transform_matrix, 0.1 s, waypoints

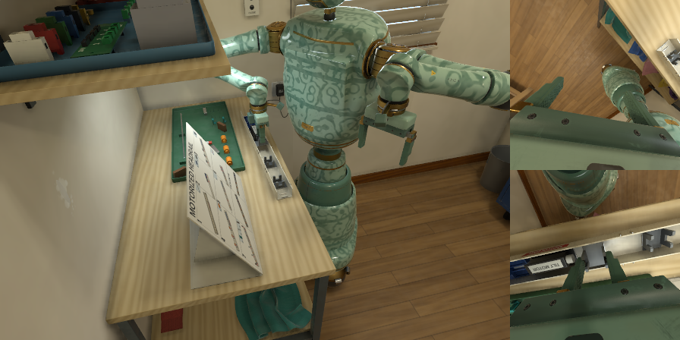R 281 -134 59, -1 2 -100, 47 88 1, 39. L 311 385 247, 0 1 -100, 0 -100 -1, 110. Base. Camera 998 686 735, -50 -61 -61, -74 67 -6
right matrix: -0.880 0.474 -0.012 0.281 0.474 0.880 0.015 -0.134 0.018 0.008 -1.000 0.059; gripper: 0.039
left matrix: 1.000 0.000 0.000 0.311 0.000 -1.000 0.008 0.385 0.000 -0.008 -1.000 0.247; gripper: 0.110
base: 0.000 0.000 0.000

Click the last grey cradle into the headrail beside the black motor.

right matrix: -0.881 0.474 -0.014 0.279 0.474 0.881 0.017 -0.134 0.020 0.008 -1.000 0.060; gripper: 0.029
left matrix: 1.000 0.001 -0.001 0.310 0.001 -1.000 0.001 0.385 -0.001 -0.001 -1.000 0.247
